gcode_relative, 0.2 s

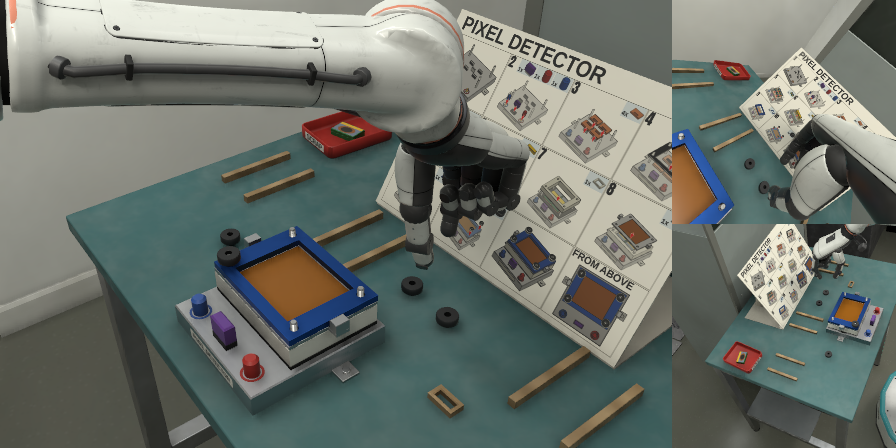R 621 -193 131, 0 -1 -100, 99 12 0, 24, tips 21 34 176, 22 98 178, 9 62 105, -14 57 93, -30 56 84. Base. Camera 68 -517 611, 61 52 -59, 64 -77 -2

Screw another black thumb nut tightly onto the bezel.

G91 G1 X6.4 Y-9.4 Z-7.7 A0.3 B0.1 C8.1 S24.4
